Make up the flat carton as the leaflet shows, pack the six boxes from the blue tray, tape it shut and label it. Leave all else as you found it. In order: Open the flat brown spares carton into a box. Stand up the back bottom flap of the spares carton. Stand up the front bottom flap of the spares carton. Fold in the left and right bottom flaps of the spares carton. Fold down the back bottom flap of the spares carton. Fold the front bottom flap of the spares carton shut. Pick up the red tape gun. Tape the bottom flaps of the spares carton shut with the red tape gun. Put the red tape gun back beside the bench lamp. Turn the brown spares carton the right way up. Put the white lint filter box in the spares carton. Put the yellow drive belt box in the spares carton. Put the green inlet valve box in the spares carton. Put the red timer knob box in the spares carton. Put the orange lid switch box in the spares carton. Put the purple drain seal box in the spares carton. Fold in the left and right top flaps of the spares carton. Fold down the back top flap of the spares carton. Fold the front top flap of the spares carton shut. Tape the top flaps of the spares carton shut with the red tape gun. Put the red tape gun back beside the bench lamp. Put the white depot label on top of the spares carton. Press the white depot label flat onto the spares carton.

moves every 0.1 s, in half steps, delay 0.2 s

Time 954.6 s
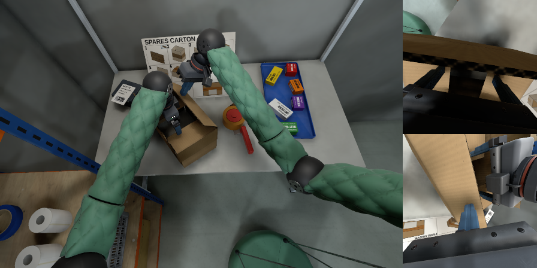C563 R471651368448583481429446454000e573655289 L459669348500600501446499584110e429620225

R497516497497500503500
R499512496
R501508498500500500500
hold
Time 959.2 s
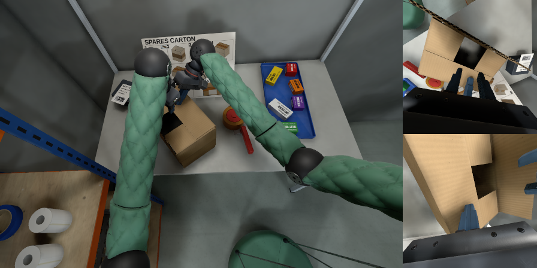C563 R465663365450576458439435455000e572651295 L460641348492599514420485558036e445636226

L497486480512466497500e465478479
L494490479512466492500
L494494479512464492500
L495496481512466492500
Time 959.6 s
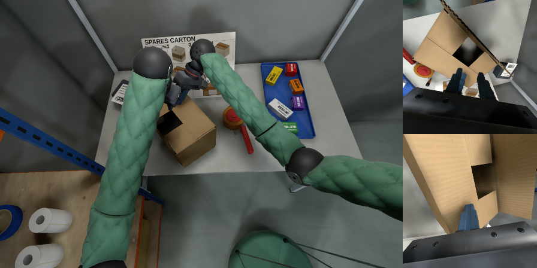C563 R465663365450576458439435455000e572651295 L459636346487597520408481534036e436630222

L496496478512466492500
L494494477511466495500
L494496479511464495500
L494496479512464492500
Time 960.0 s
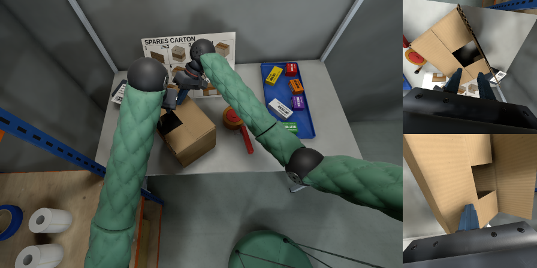C563 R465663365450576458439435455000e572651295 L457635341487596526401485507036e438636216

L496496478512466492500
L494496479511466495500
L493500481511464495500
L493504483511464495500e517520485
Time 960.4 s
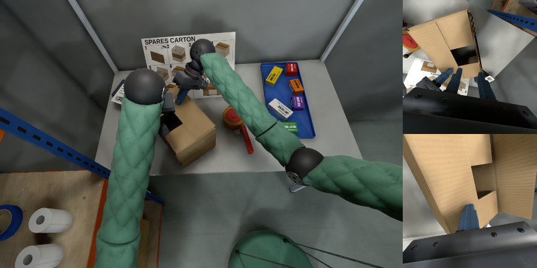C563 R465663365450576458439435455000e572651295 L455635336484594531403491479036e441642210

L492510488512464497500
L489514491510466499500
L495522495506476500500
L497530497504484501500
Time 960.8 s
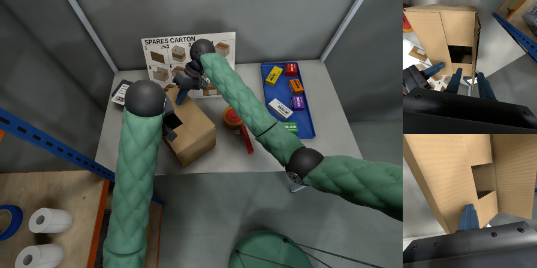C563 R465663365450576458439435455000e572651295 L453636332479592534412497453036e445647206

L499530498
L500524500502498499500
L500510500
hold
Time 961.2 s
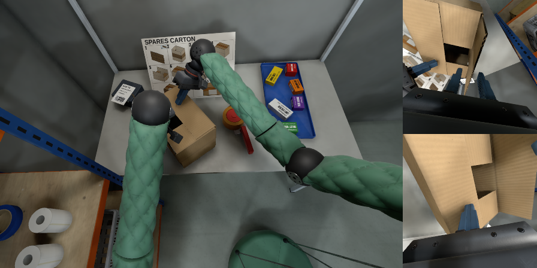C563 R465663365450576458439435455000e572651295 L452642332475590534419499442036e449651202

hold
hold
hold
L502498501
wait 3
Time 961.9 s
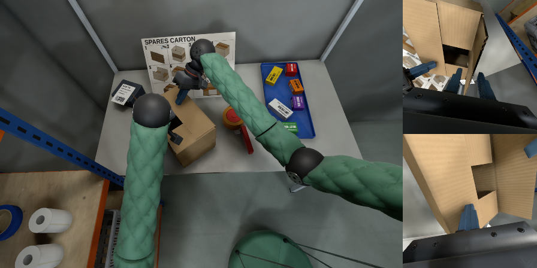C563 R465663365450576458439435455000e572651295 L451644332475590535419500442036e449651202

L512496505
L519496509
L525496514
L527494515
L528496517
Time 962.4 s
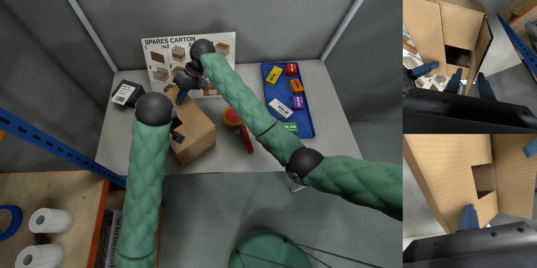C563 R465663365450576458439435455000e572651295 L453644333475590535419500442036e450651203

L528500517
L526502518
L528506517
L530508517
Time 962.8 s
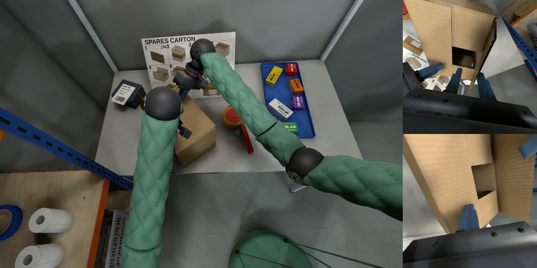C563 R465663366451576458439435455000e572651295 L458644337475590535419500441036e453652207

L530512517
L529514515
L527518513
L525520514
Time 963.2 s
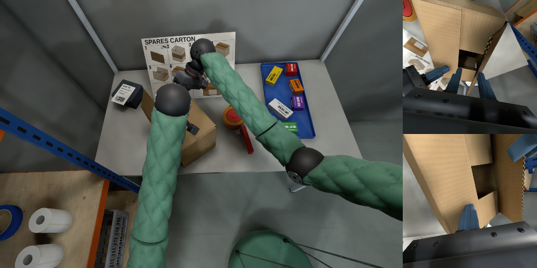C563 R465663366451576458438435455000e572651295 L462646340474590534419499441036e456652211

L524524512
L522526511
L519528509
L517530508
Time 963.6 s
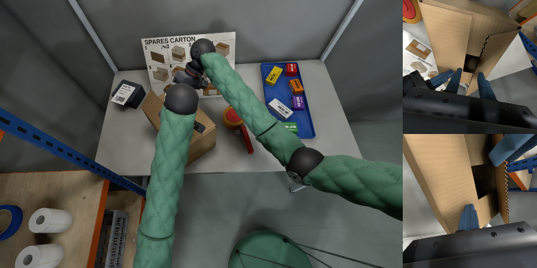C563 R465663366451576458438435455000e572651295 L467650343474590535419499442036e459654212

L514530506
L511530503
L511530501
L508528500
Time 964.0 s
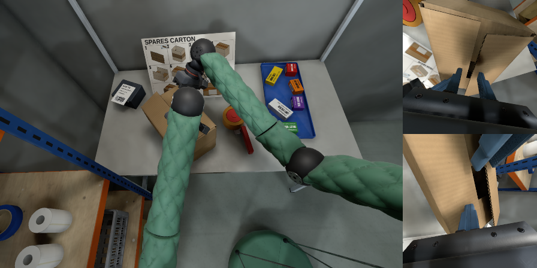C563 R465663366451576458439435455000e572651295 L469656345474590535419499441036e461655212

L506524498
L503520497
R501512496499500498500 L503514497
hold
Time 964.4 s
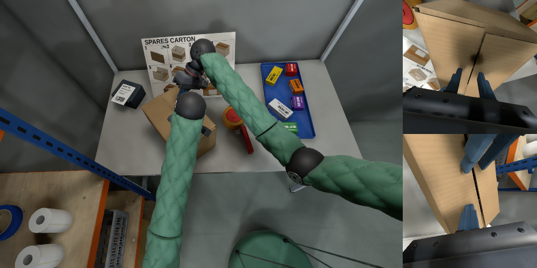C563 R465663365450576458439435455000e572651295 L471662346474590535419499442036e463657211

hold
R508504498506496498500 L501510498e495496505
R515492502512490499500 L501514498
R524476506519484501500 L501516498
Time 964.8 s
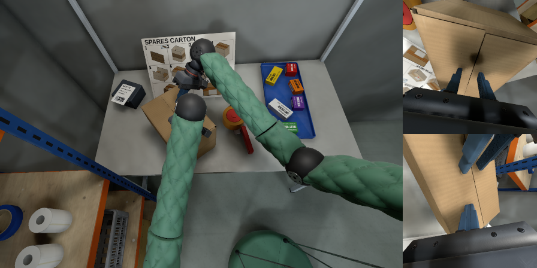C563 R465663365451576458438435455000e572650295 L471662346474590535419500442036e463657210

R530462510525480501500 L501518496
R532462512530476502500
R533474507527474501500
R532486503527474499500
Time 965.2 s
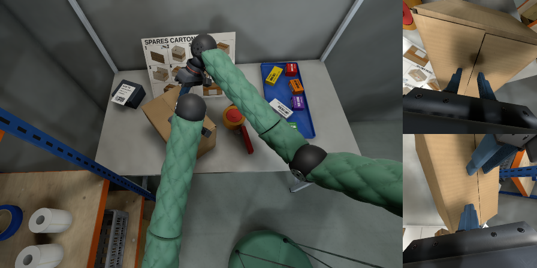C563 R469658367455581464444442440000e576651298 L471662346474590535419500442036e462657210

R532492502527474499500
R532496502527474499500
R532498502527474499500
R531496500527474499500
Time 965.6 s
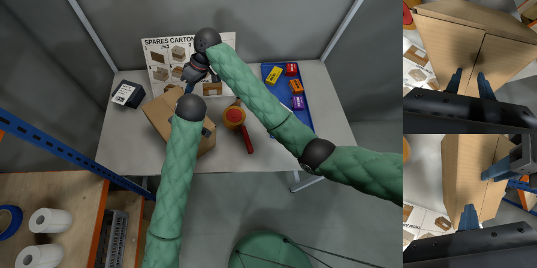C563 R476655369461588473458457420000e584651304 L471662346474590536419500442036e462657210

R529496500525474499500
R529496500527474499500
R531496500527474499500
R531496500524474497500
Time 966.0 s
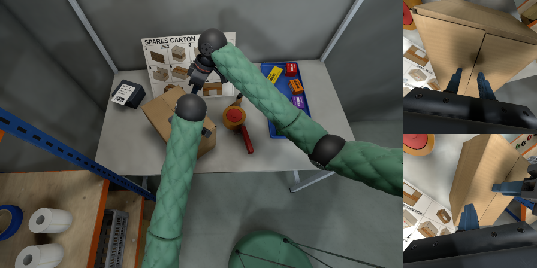C563 R482655369466593484475475406000e594652308 L471662346474590536419500442036e462657210

R533496499524472495500
R534498497524470495500
R536500496523472494500
R538500496521472492500
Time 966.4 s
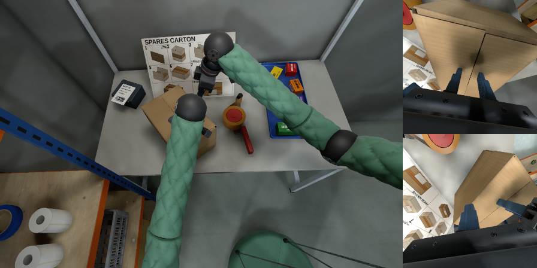C563 R489654370469595496495494400000e605652312 L471662346474590536419500442036e462657210

R538502496521472492500
R538504496523470492500
R536502494520470490500
R533504493520470490500
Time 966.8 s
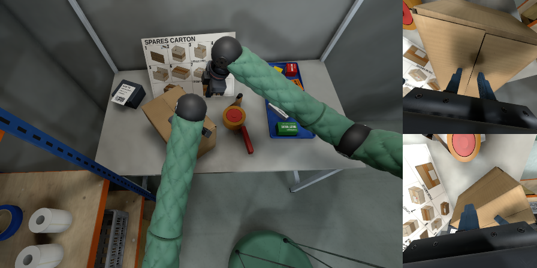C563 R497655369474596507517511402000e616651316 L471662346474590536419500442036e462657210

R533508493520470488500
R533510493518470489500
R533508493518472489500
R533508493517472487500
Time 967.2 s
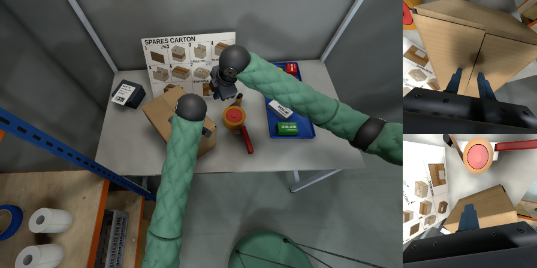C563 R504656369479596517540524411000e627648321 L471662346474590536419500442036e462657210

R531510493519470486500e535486515
R529512494517470487500
R529514492517468487500
R529514492517470487500
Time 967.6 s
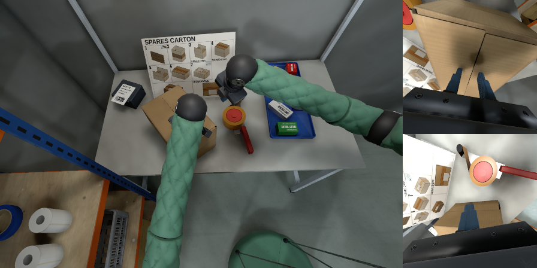C563 R511659368483595526560531426000e637645324 L471662346474590536419500442036e462657210

R527518492517470485500
R526518495516470483500
R524518495516470483500
R523518494517470485500
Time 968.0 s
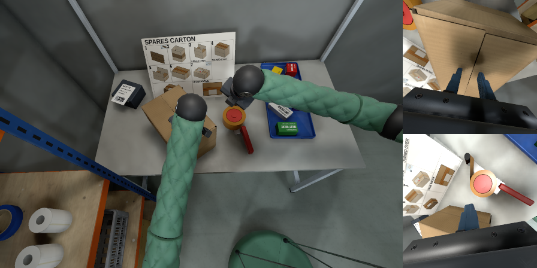C563 R518663367486593535580531449000e648640328 L471662346474590536419500442036e462657210

R523518494517470485500
R521516494514470484500
R519514495514472482500
R517514495514470482500
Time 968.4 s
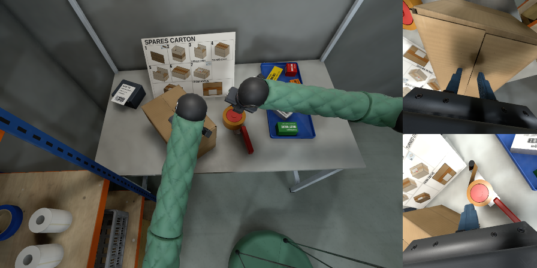C563 R523668366488589544593525473000e655635331 L471662346474590536419500442036e462657210

R518516497514470482500
R517516495514470482500
R515514496514472482500
R513510496512476484500
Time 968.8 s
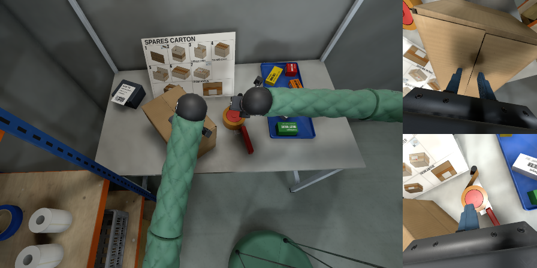C563 R527671365490586551599514497000e660630334 L471662346474590536419500442036e462657210

R512510497511478487500
R509508495507484490500
R505502496504490493500
hold
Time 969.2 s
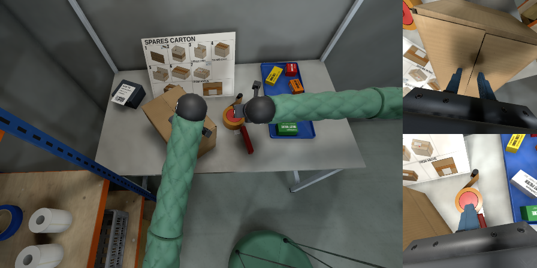C563 R530674365490582556599502515000e662627336 L471662346474590536419500442036e462657210

hold
hold
hold
hold
R496498495
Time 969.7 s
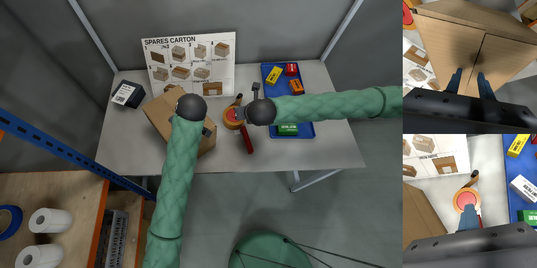C563 R530675365490582557598499518000e662626336 L471662346474590536419500442036e462657210

hold
R497498497
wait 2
R502506491502500501540
R504518484504498501540
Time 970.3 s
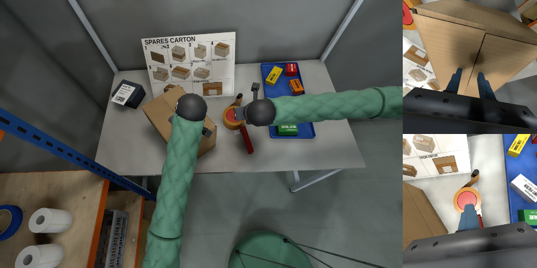C563 R530675365490582557598499518000e662627336 L471662346474590536419500442036e462657210

R509532474506498500540
R514544467509500502540
R513548465511500501522
R512548468509500502500
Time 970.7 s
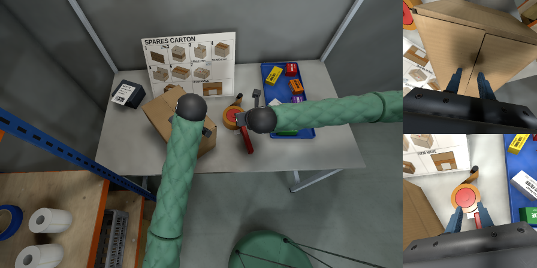C563 R532682360489579560598500519053e664630333 L471662346474590536419500442036e462657210

R509550473509500502500
R509552481509500502500
R505556488506500500500
R501556498
